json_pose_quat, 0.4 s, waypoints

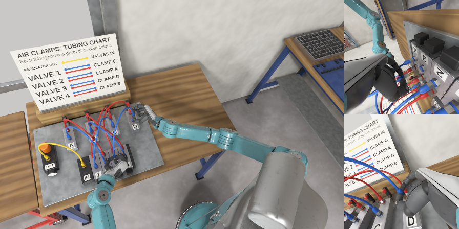R 758 42 112, 61 68 -41, 74 -67 0, 2, tips 18 34 106, 20 57 107, 7 45 63. L 645 233 117, 87 -29 -40, 32 95 0, 2, tips 18 -35 106, 20 -57 107, 7 -46 62. Base. Camera 294 381 1125, 29 -42 -86, -69 -72 12
{"right": {"position": [0.758, 0.042, 0.112], "rotation": [0.223, -0.766, -0.342, -0.497], "gripper": 0.002, "thumb": [0.018, 0.034, 0.106], "index": [0.020, 0.057, 0.107], "middle": [0.007, 0.045, 0.063]}, "left": {"position": [0.645, 0.233, 0.117], "rotation": [0.538, 0.133, 0.827, -0.089], "gripper": 0.002, "thumb": [0.018, -0.035, 0.106], "index": [0.020, -0.057, 0.107], "middle": [0.007, -0.046, 0.062]}, "base": [0.000, 0.000, 0.000]}

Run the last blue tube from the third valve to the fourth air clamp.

{"right": {"position": [0.761, 0.045, 0.099], "rotation": [0.223, -0.766, -0.342, -0.496], "gripper": 0.000, "thumb": [0.020, 0.044, 0.102], "index": [0.021, 0.046, 0.100]}, "left": {"position": [0.649, 0.232, 0.103], "rotation": [0.538, 0.133, 0.828, -0.087], "gripper": 0.000, "thumb": [0.019, -0.042, 0.103], "index": [0.021, -0.049, 0.103], "middle": [0.007, -0.046, 0.063]}}
